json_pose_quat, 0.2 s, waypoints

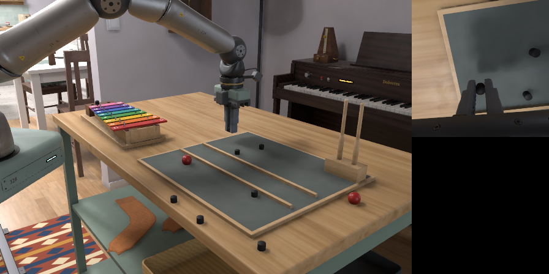R 577 361 855, 1 1 -100, 76 -65 0, 13. Base. Camera 776 -670 1186, -24 91 -32, 97 26 0
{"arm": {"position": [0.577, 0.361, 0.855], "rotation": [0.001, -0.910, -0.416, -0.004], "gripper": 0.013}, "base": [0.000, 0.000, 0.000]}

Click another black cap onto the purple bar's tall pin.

{"arm": {"position": [0.530, 0.367, 0.879], "rotation": [0.001, -0.909, -0.416, -0.002], "gripper": 0.000}}
